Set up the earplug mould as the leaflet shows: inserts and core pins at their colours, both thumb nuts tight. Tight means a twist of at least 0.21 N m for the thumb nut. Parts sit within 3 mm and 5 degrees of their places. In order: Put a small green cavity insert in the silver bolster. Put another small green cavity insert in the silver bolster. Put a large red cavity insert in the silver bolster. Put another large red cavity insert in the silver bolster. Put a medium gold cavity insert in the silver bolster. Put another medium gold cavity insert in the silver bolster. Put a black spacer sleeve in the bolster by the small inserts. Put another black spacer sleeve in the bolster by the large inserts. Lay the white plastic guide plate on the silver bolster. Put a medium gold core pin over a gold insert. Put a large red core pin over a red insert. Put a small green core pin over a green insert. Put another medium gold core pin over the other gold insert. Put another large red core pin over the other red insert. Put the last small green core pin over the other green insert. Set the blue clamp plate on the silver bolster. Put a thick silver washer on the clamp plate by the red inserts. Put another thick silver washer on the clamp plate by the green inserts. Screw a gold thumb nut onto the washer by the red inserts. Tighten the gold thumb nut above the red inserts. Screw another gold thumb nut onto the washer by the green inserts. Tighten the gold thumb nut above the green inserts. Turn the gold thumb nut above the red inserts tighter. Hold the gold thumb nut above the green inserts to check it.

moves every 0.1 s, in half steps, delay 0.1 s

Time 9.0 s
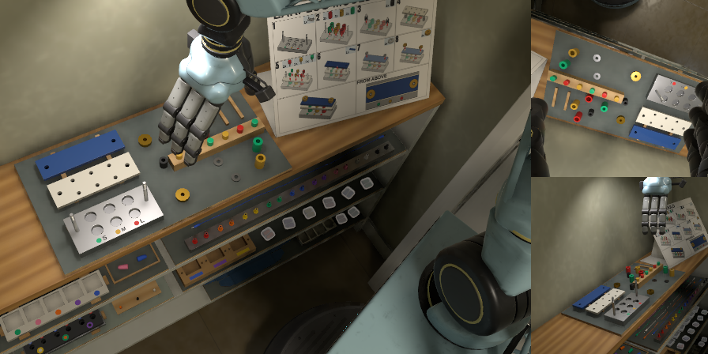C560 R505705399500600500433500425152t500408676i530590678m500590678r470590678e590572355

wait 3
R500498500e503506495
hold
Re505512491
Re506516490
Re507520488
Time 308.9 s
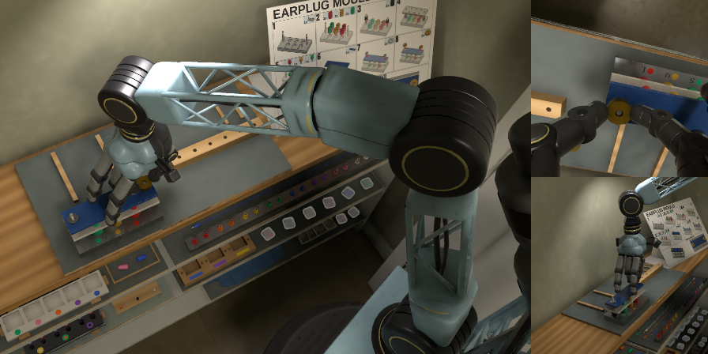C560 R472751389500600499419500442022t500476675i530594676m500521677r470595676e574642350

R503502499500508500500
hold
hold
R500502500501520498500
R501502498501544498500
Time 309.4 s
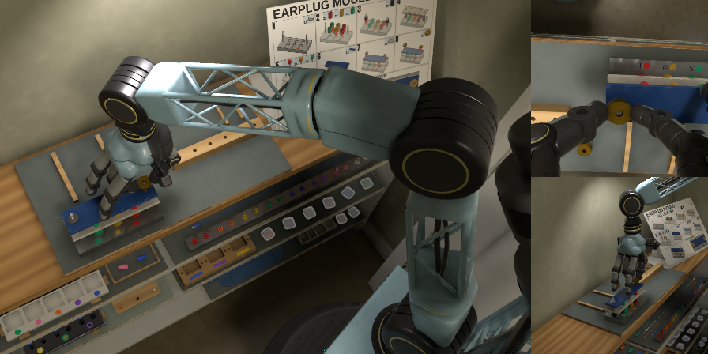C560 R472751389500600500414500449022t500476675i530594676m500521677r470595676e574642350

R503502499500564500500
R503502499500578500500
R500502500498586499500t500514495m500477490
R501502498498586499500
R501502498500586500500
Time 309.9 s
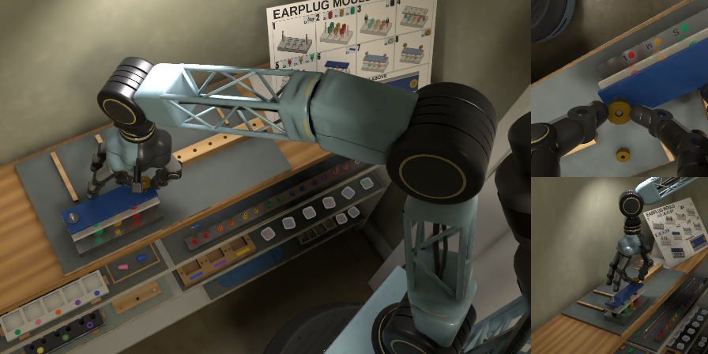C560 R472751388500600499401500514022t500476675i530594676m500521677r470595676e572642348

R501502498500584500500m500476490
R501502498500584500500t500515495
R501502498500586500500
R501502498500586500500
R501502498500584500500
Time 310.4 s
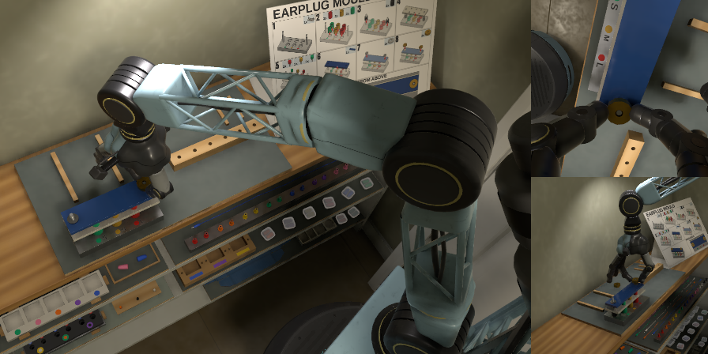C560 R472751389500600500441500581021t500476675i530594676m500521677r470595676e571642345

R501502498500584500500
R501502498500584500500
R501502498498584499500
R500502500498586499500
R500502500500586500500
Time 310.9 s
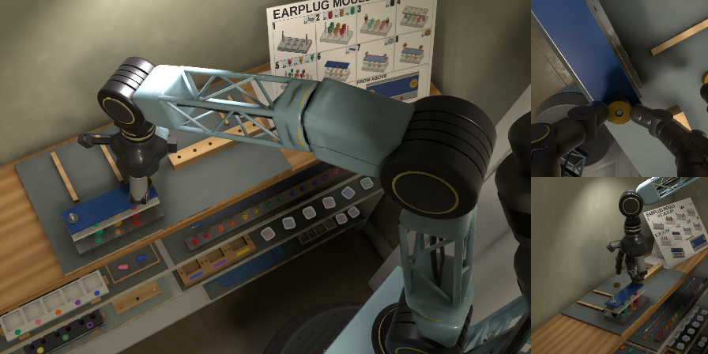C560 R471751389500600500517500599021t500476675i530594676m500521677r470595676e570642342

R501502498500584500500
R500502500500584500500t500514495m500477491
R498502499500584500500
R498502499500584500500
R500502500500574500500
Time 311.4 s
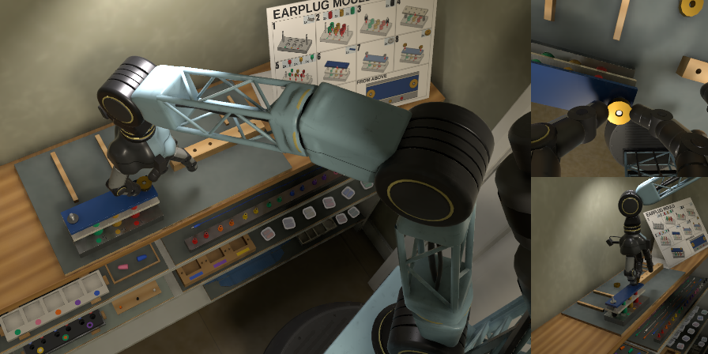C560 R472751389500600500582500557022t500476675i530594676m500521677r470595676e569642340

R500502500500558500500
R500502500500536500500
hold
hold
Rt500512496m500481493
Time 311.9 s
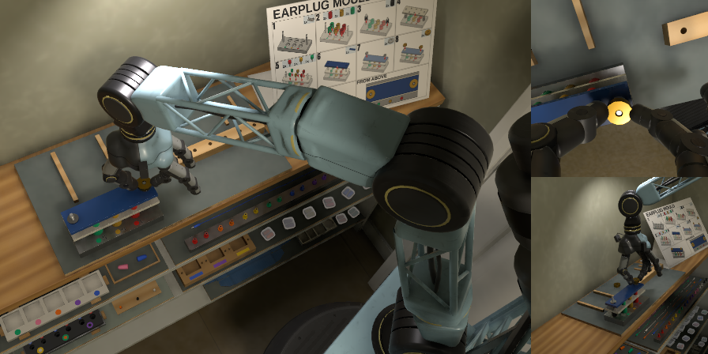C560 R472751389500600500597500523022t500476675i530594676m500521677r470595676e568642338

Rt500505499m500492498
Rt500499500m500500501
Rm500501500
Rt500499500
Rm500500499
Rt500498500i500502499m500502500r500502499
Rt500496500m500504500
Rt500496500m500504500
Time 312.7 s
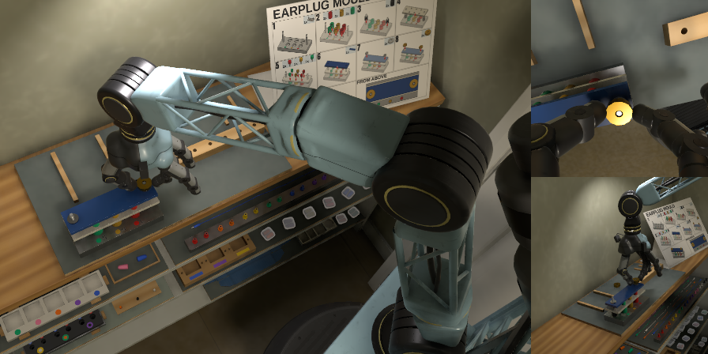C560 R472751389500600500597500523028t500473675i530595675m500524677r470596676e568642339

Ri500509496r500509495
Ri500518490m500502500r500517490
Ri500520488m500502501r500520488
Ri500518488r500519487
R500500500500482500500t500499501i500512491r500512491
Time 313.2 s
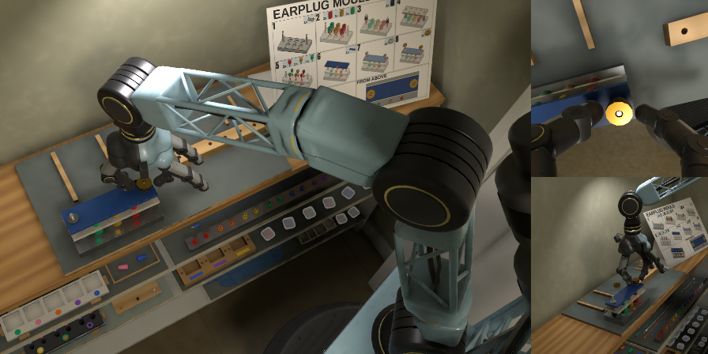C560 R472751389500600500597500524035t500470675i530616664m500528678r470616664e568642339

R500500500500462500500i500508494r500508493
R500500500500440500500i500505496
R500500500500424500500r500503498
R500500500500416500500
R502500501500416500500
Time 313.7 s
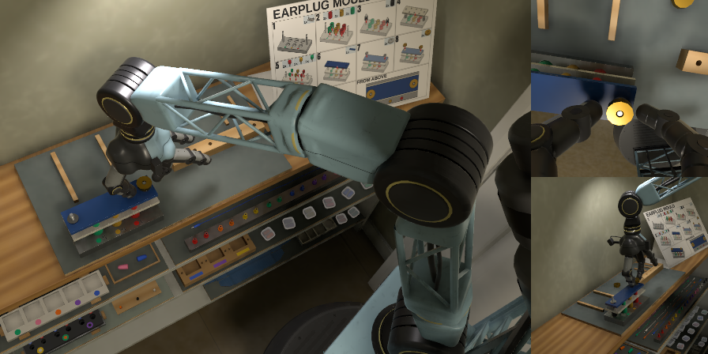C560 R471751389500600500568500573037t500469676i530625657m500529678r470625657e569642341

R502498501500416500500
R500500500500416500500
R500500500500416500500
R502500501500416500500
R500500500499416502500
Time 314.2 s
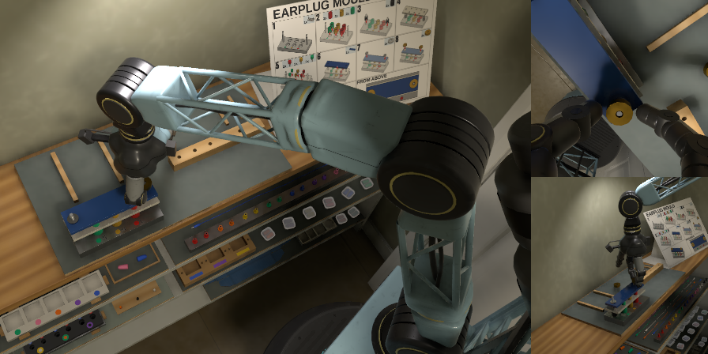C560 R471751389500600500496500600037t500469676i530625657m500529678r470625657e570642343

R498500499500416500500
R500500500500416500500
R501500498500416500500
R502500501500416500500
R500500500500416500500
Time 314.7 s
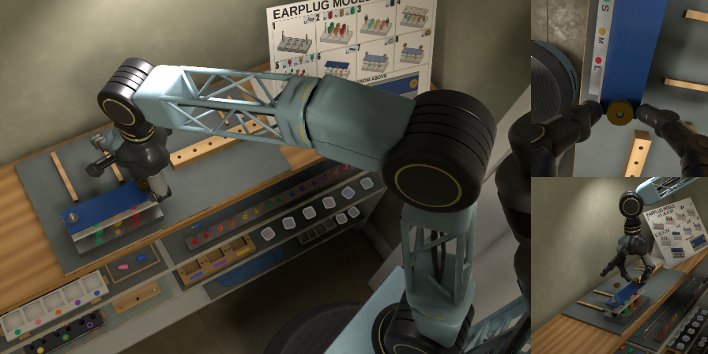C560 R472751388500600500425500567037t500469676i530625657m500529678r470625657e572642346

R500500500500416500500
R502500501500416500500
R500500500500416500500
R502500501500416500500
R500500500500416500500
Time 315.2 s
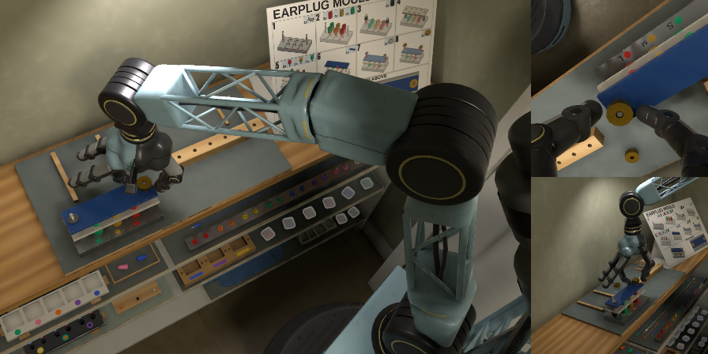C560 R472751388500600500400500493037t500469676i530625657m500529678r470625657e573642348

R500500500500416500500
R499500502500416500500
R500500500500416500500
R502500501500416500500
R500500500500416500500
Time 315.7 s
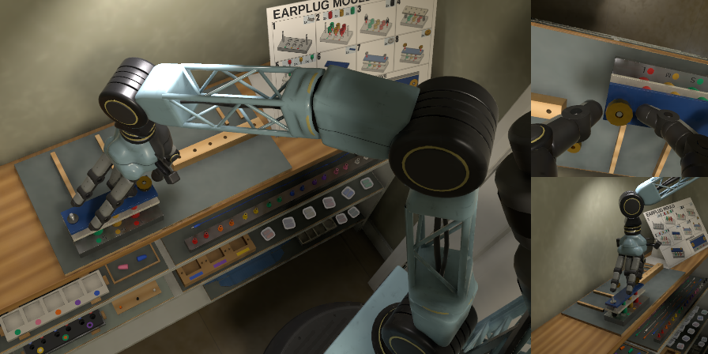C560 R472752389500600500435500424037t500469676i530625657m500529678r470625657e574642351

R500500500500416500500
R500500500501416498500
R500500500500416500500
R500500500500416500500
R502500501500416500500
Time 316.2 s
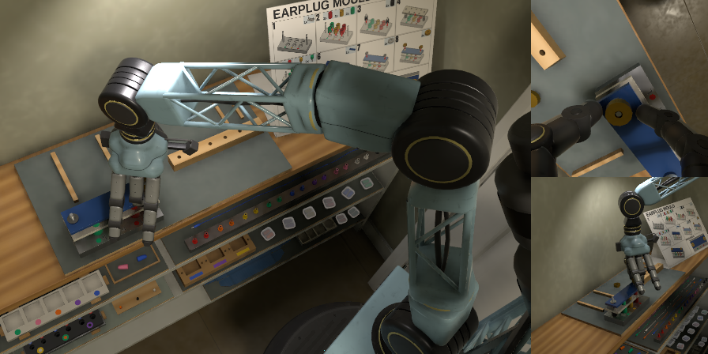C560 R472752389500600500509500400037t500469676i530625657m500529678r470624657e575643355

R500500500500416500500
R500500500500416500500
R500500500500426500500
R500500500500438500500
R500500500500460500500
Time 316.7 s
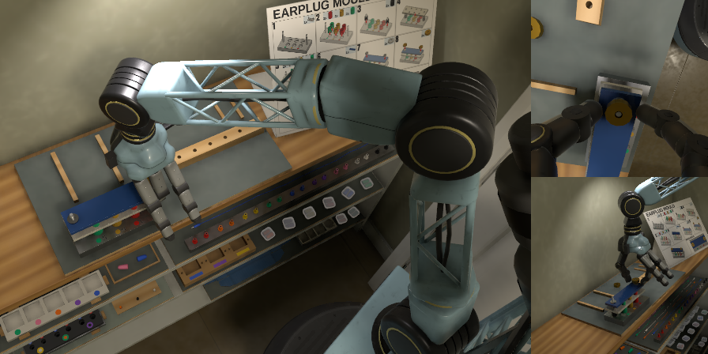C560 R472752389500600500573500431037t500469676i530625657m500529678r470624657e576643358

R500500500500484500500
hold
hold
Rt500503500m500498500
Rt500506500m500495500
hold
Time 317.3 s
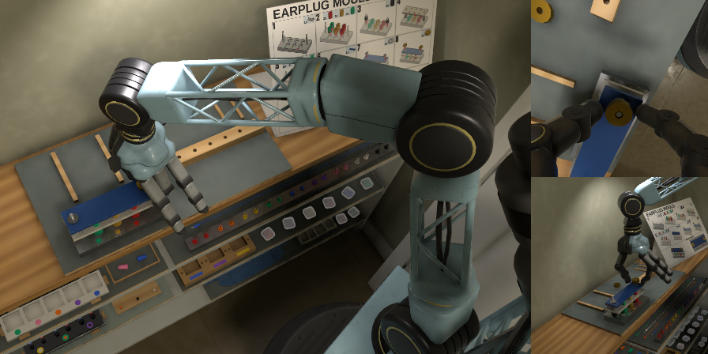C560 R472752389500600500577500437033t500471676i530625657m500527678r470624657e577643359

Rt500506500m500495500
Rt500503499m500496499
Rt500509497i500497502m500488496r500497502
Rt500513495i500493506m500481493r500493506
Ri500492506m500483494r500493506
R500498500500504500500t500513496i500492506m500483494r500492506
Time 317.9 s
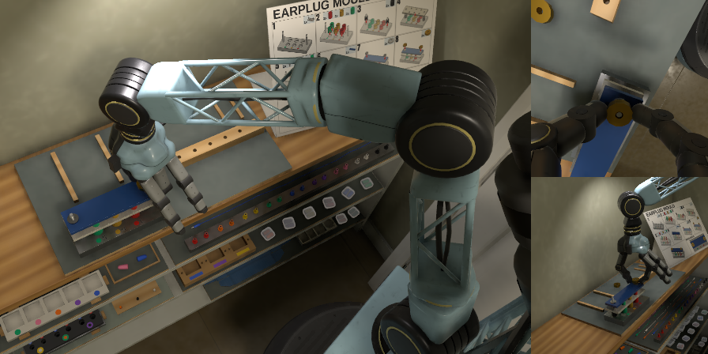C560 R472752389500600500577500437023t500476676i530620661m500522677r470620661e577643359

R500498500500522500500i500492506r500492506
R500498500500544500500t500512496i500492505m500484494r500492506
R501498498500566500500t500511496i500492505r500492505
R501498498500580500500i500492505m500485495r500492505
R500498500500586500500i500492505r500494504
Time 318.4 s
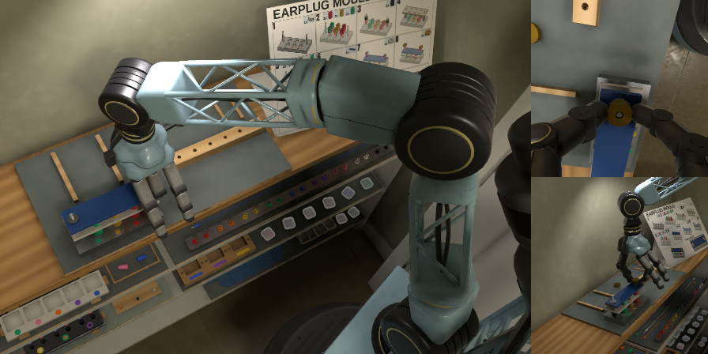C560 R472752389500600500548500412022t500476676i530608669m500522677r470608670e576643356

R500498500500586500500t500510496i500492505m500486495r500493504
R500498500500586500500t500510497i500492504
R501498498500586500500i500494503r500497501
R501498498500586500500i500496502r500498501
R500498500500586500500i500497501r500497501
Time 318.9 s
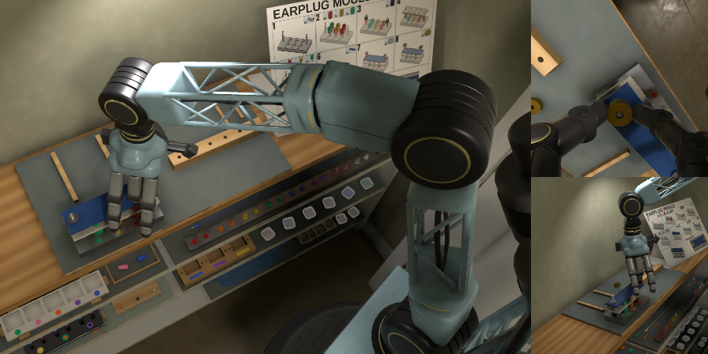C560 R472752389500600500469500405023t500476676i530597675m500522678r470600674e574642353

R500498500500586500500
R500498500500586500500
R500498500500586500500t500509497m500487496r500497501
R500498500500586500500r500497501
R500498500501586498500m500488496
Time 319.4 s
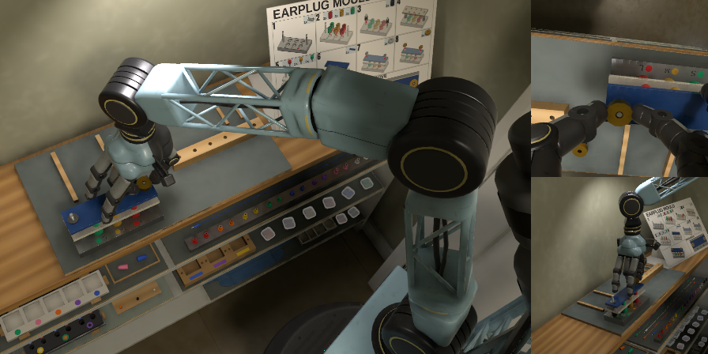C560 R472752388500600499410500457023t500476676i530595676m500522678r470596676e573642350

R500500500500586500500
R500500500500588500500t500508497
R500498500500588500500m500489496
R500500500500586500500
R501498498500586500500t500509497m500488496
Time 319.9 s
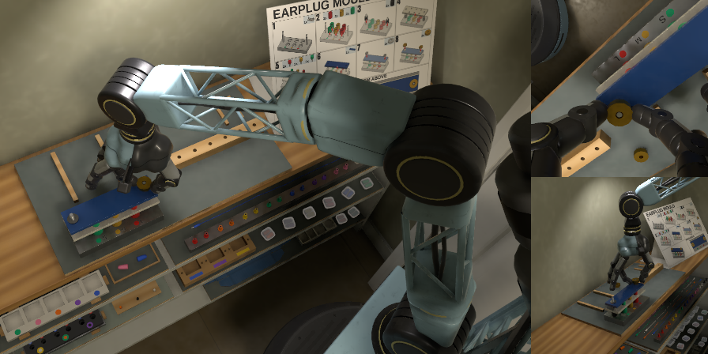C560 R472752388500600500407500536023t500475676i530595676m500522678r470594676e572642347

R501500498500586500500m500487496
R500500500500586500500t500510497m500486495
R500498500500586500500
R500498500500586500500
R500498500500586500500t500509497
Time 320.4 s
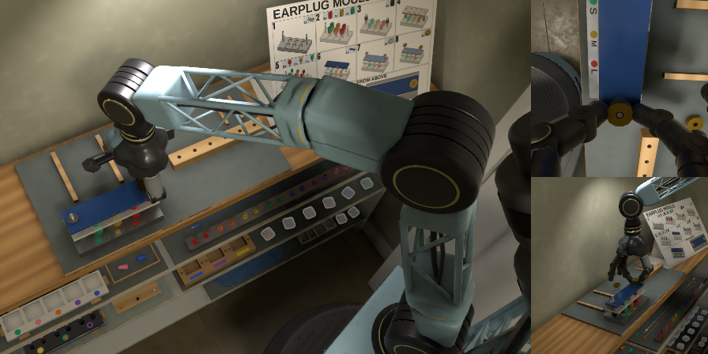C560 R471752388500600500462500593023t500476676i530595676m500522678r470594676e571642344

R500500500500586500500
R500500500500586500500
R500498500500586500500
R500498500500586500500
R500498500500586500500
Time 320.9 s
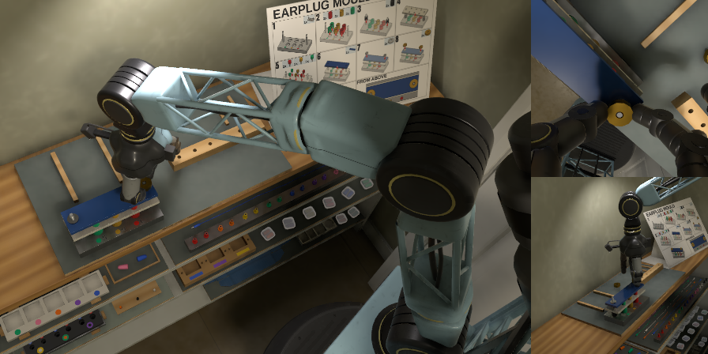C560 R471752389500600500541500591023t500476676i530595676m500522678r470594676e569642341

R500498500500586500500
R500500500500582500500
R500498500500568500500
R500498500500548500500
R500498500500524500500
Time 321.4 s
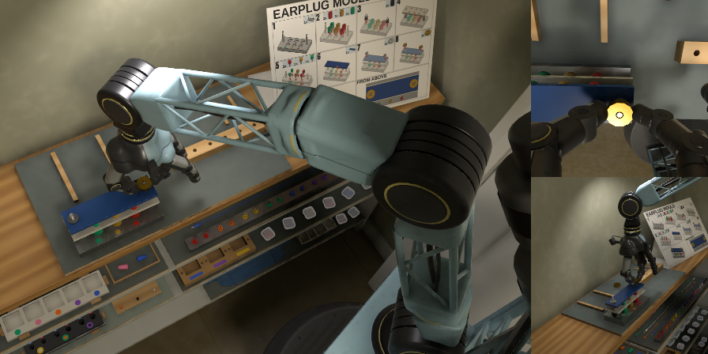C560 R471752389500600500591500541023t500476676i530595676m500522678r470594676e568642339

R500498500500508500500
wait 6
R501496498t500506498m500491497
Rt500501500m500498500
Rt500499500m500501500
R500498500
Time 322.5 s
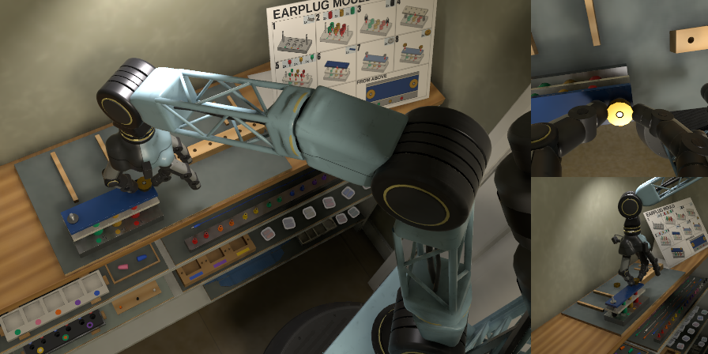C560 R471752389500600500594500535024t500475676i530595676m500523678r470594676e568642339

Rt500499499m500501499
Rt500499500
Rt500496500m500503500
Rt500495500i500512494m500505500r500513494
Ri500520489r500520489
Ri500520488m500502500r500520488
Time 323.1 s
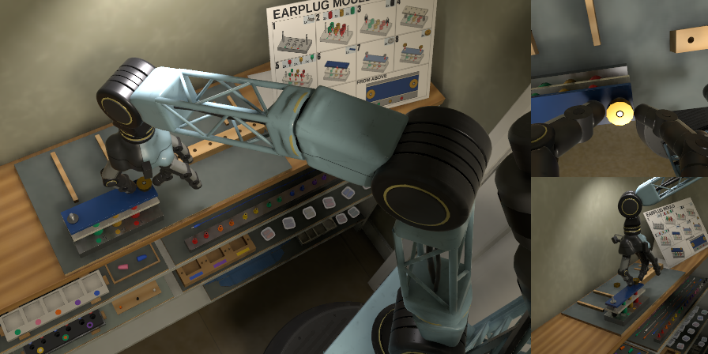C560 R471752389500600500594500535035t500470676i530605671m500528678r470605672e568642339

Ri500517488r500515489
Ri500512491r500512491
R502500501500494500500i500508493r500509493
R502500501500474500500i500504496
R500500500500450500500i500501499r500502498
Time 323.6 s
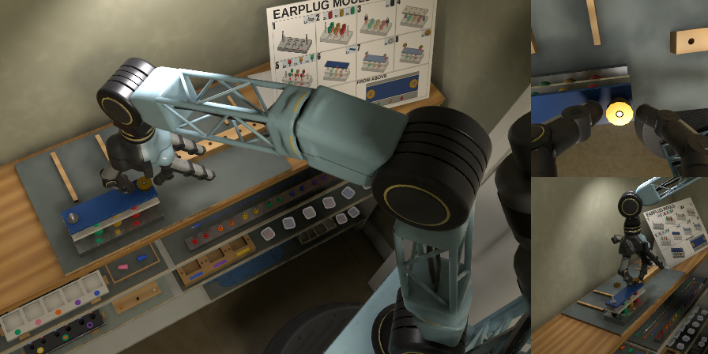C560 R472752389500600500590500543036t500469676i530621660m500529678r470624658e568642339

R500500500500430500500i500505496
R500500500500420500500i500505496
R502500501500416500500r500503497
R500500500500416500500
R500500500500416500500
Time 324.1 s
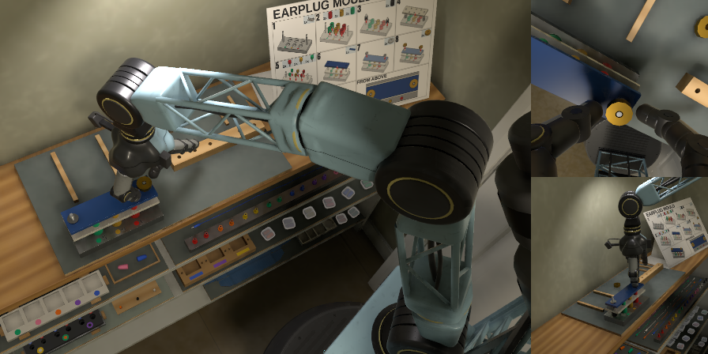C560 R471752389500600500539500592036t500469676i530624658m500529678r470622659e569642342

R500500500500414500500
R502500501500414500500
R500500500500416500500
R500498500500416500500
R502500501498416499500
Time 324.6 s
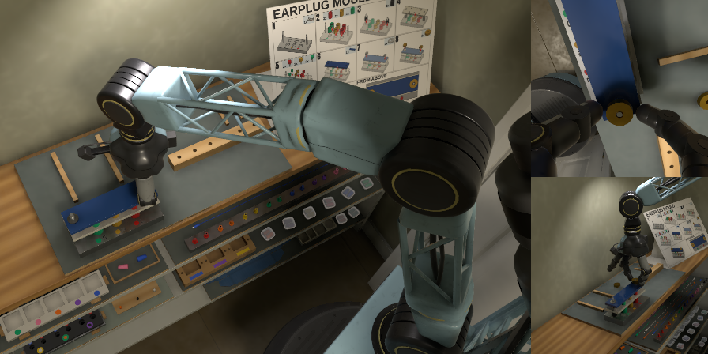C560 R471752389500600500460500592036t500469676i530623658m500529678r470622659e571642344

R502500501498416499500
R500500500500414500500
R500498500499414502500
R500498500500416500500
R500500500500416500500
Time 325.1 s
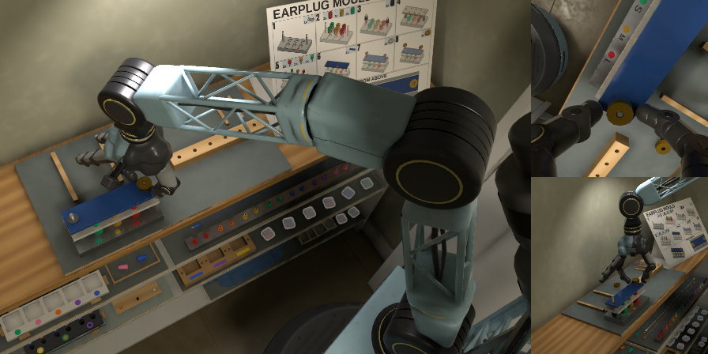C560 R472751389500600500406500535036t500469676i530623658m500529678r470622659e572642347

R501500498500416500500
R502500501500416500500
R500500500500416500500
R500500500500414500500
R502500501500414500500
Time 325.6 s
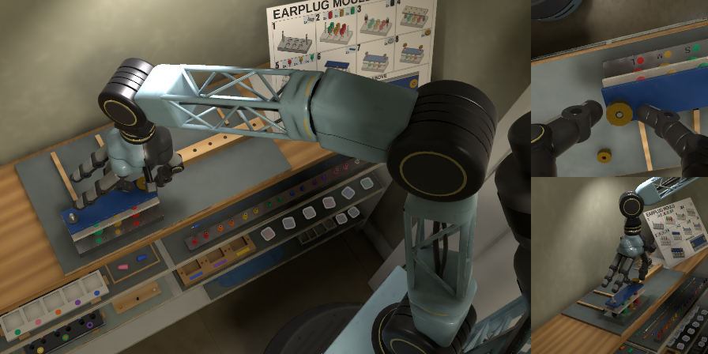C560 R472752388500600500410500457036t500469676i530623658m500529678r470622659e573642350

R500500500500416500500
R500500500500416500500
R500500500500416500500
R500500500500416500500
R500500500500414500500
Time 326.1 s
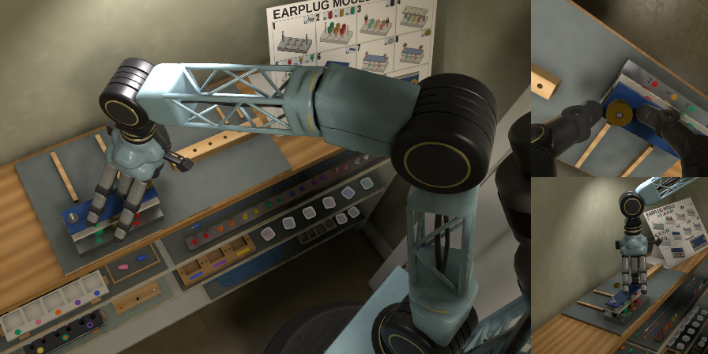C560 R473752389500600500468500405036t500469676i530623658m500529678r470622659e575642353

R500498500500414500500
R500500500500416500500
R499500502500416500500
R499500502500416500500
R500500500500420500500
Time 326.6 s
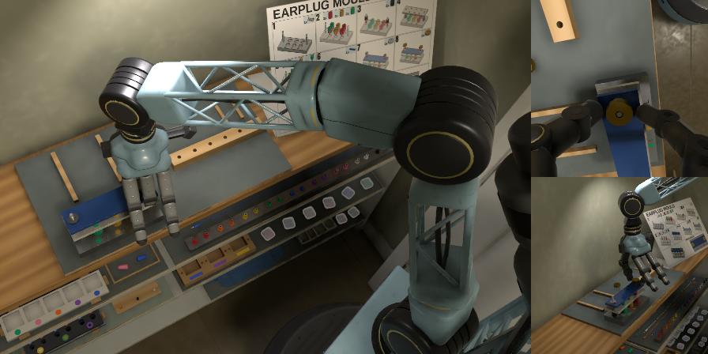C560 R472752389500600500546500411036t500469676i530623658m500529678r470622659e576643357

R501500498500432500500
R500500500500448500500
R500500500500472500500
hold
hold
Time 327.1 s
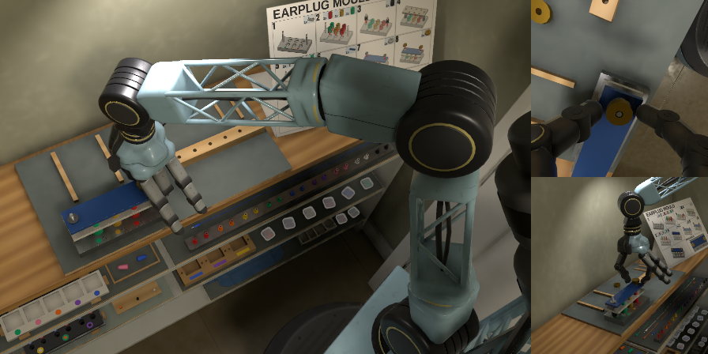C560 R472752389500600500577500436036t500469676i530623658m500529678r470622659e576643359

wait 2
Rt500501500r500502498
Rt500504500m500497500
Rt500505500m500496500
Rt500505500m500496500r500503497
Rt500505500m500496500
Rt500499500m500496500
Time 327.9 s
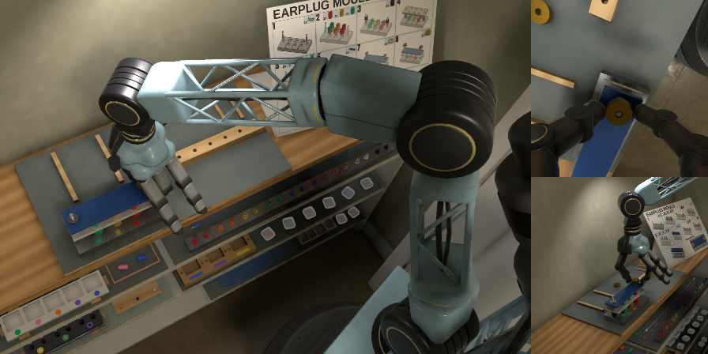C560 R472752389500600500576500435029t500473676i530623658m500525678r470621660e576643359

Rt500502499i500501499m500497499
Rt500506498i500498502m500492497r500501499
Rt500511497i500494505m500487496r500496503
Rt500510497i500491507m500488496r500493506
Rt500510497i500490507m500487496r500493506
R500500500500516500500i500493505r500495504
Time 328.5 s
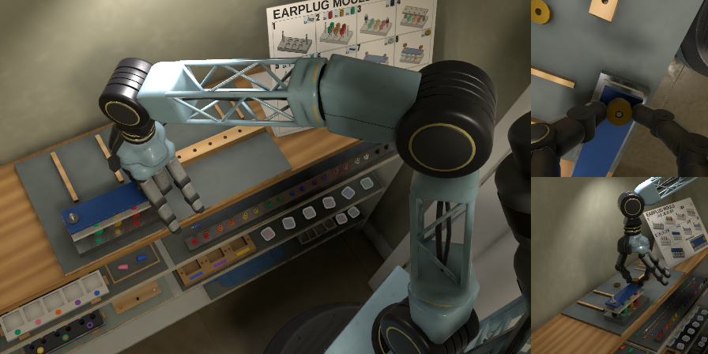C560 R472752389500600500576500435025t500475676i530611668m500523677r470614666e576643359

R500500500500536500500r500495503
R501498498500558500500i500501499
R501500498500576500500
R500500500500584500500r500495503
R502500501500586500500r500493504
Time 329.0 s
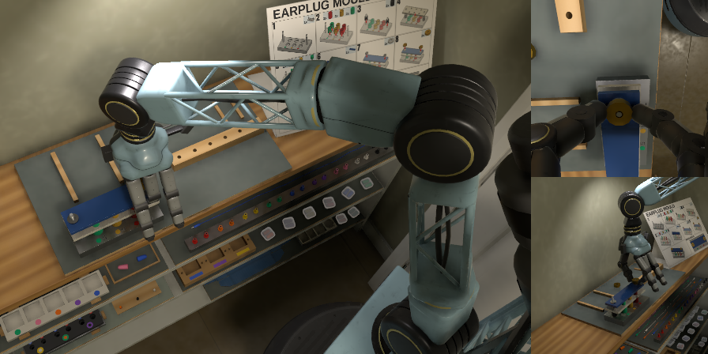C560 R472752389500600500530500405025t500475676i530603673m500523677r470608670e575643356

R502500501500586500500
R502500501500586500500
R500500500500586500500i500505497r500496502
R501500498500586500500
R501500498500586500500
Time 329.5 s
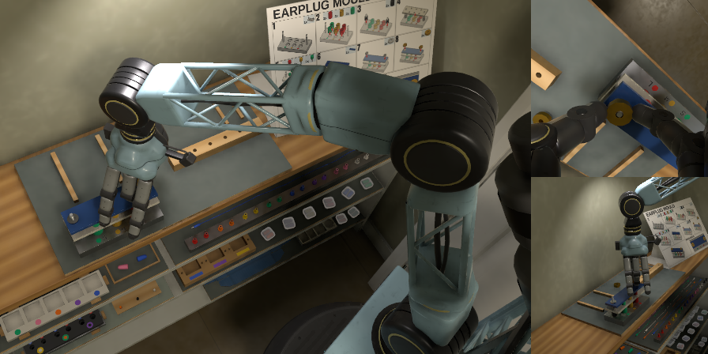C560 R472752389500600500451500413025t500475676i530605672m500523677r470600674e574642352

R501498498500586500500r500497501
R500500500500586500500
R500500500500586500500
R500498500500586500500r500497501
R500500500500586500500
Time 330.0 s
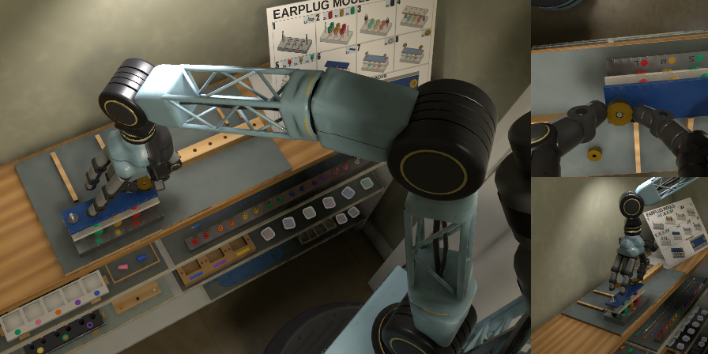C560 R472752388500600500403500476025t500475676i530608670m500523677r470596676e573642349

R500500500500586500500
R500500500500586500500
R500500500500586500500
R500500500500586500500
R500500500500586500500
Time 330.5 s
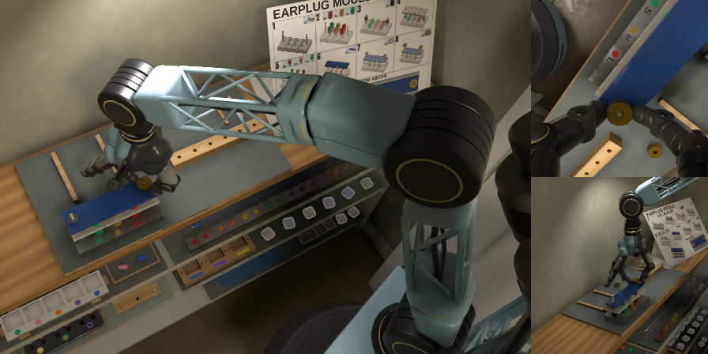C560 R472752388500600500416500553025t500475676i530608670m500523677r470594676e572642346

R500500500500586500500
R500500500500586500500
R500500500500586500500
R500500500500586500500
R500500500500586500500
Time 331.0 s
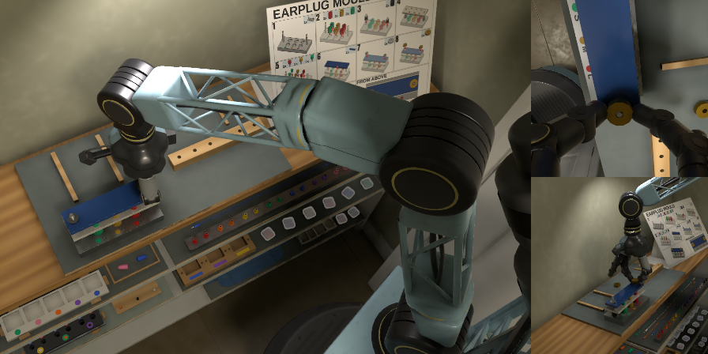C560 R471752389500600500481500598025t500475676i530608670m500523677r470594676e570642344

R500500500500586500500
R500500500500586500500
R500500500500588500500
R500500500500588500500
R500500500500586500500
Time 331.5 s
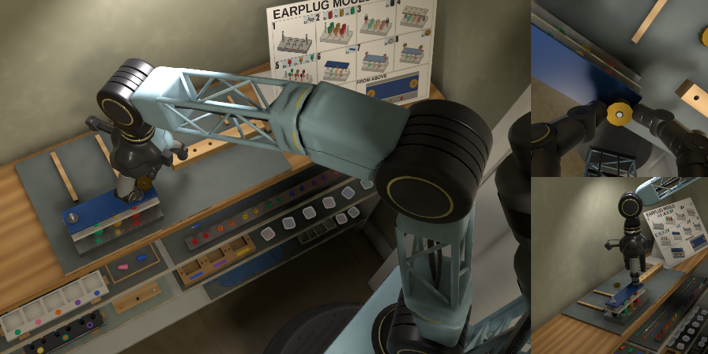C560 R471752389500600500559500581025t500475676i530608670m500523677r470594676e569642341

R500500500500584500500
R500498500500574500500
R500498500500558500500
R500500500500534500500
hold
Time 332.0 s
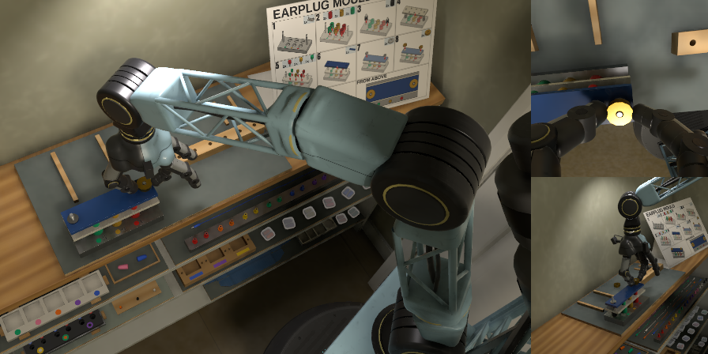C560 R471752389500600500594500534024t500475676i530608670m500523677r470594676e568642339

hold
Rt500508497m500489496
Rt500503499m500495499
Rt500499500m500500501
Rm500501500
Rt500499500
Rt500499500m500501499
Rt500498500m500502500
Rt500496500m500504500
Rm500503500
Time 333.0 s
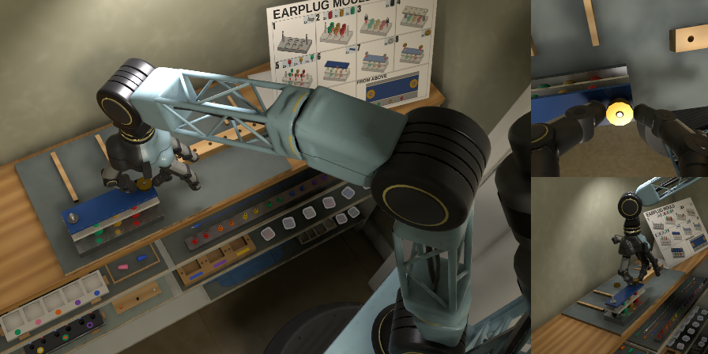C560 R471752389500600500594500534030t500472676i530608670m500526678r470594676e568642339

Ri500508494r500514492
Ri500507495r500520489
Rt500499500i500513490r500520488
Ri500510492r500514490
R500500500500484500500i500509492m500501500r500512491
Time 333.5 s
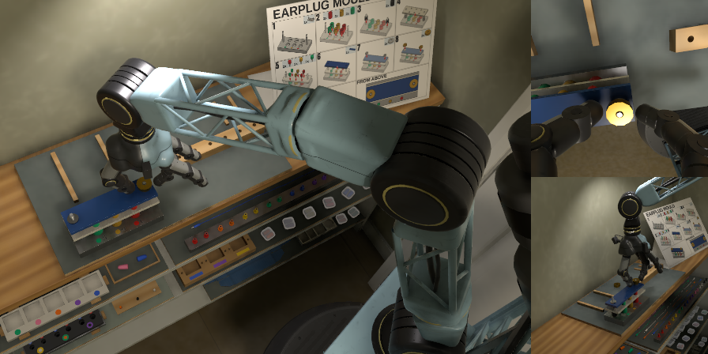C560 R471752389500600500594500534036t500469676i530617664m500528678r470613666e568642339

R500500500500462500500i500506495
R502498501500440500500r500506495
R502498501500424500500
R500500500500418500500i500501499r500501499
R500500500500416500500
